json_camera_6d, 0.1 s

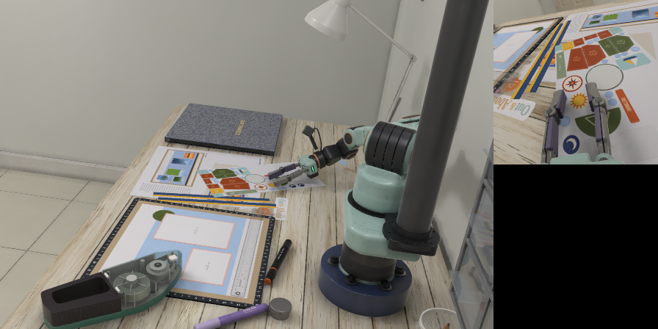R 77 34 1414, -91 38 -15, -32 -41 85, 27. Camera 637, 8 -90 -42
{"arm": {"position": [0.077, 0.034, 1.414], "rotation": [-0.261, -0.827, -0.499, -0.318, -0.414, 0.853], "gripper": 0.027}}

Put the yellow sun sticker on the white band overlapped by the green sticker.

{"arm": {"position": [0.076, 0.035, 1.418], "rotation": [-0.235, -0.799, -0.553, -0.487, -0.396, 0.778], "gripper": 0.035}}
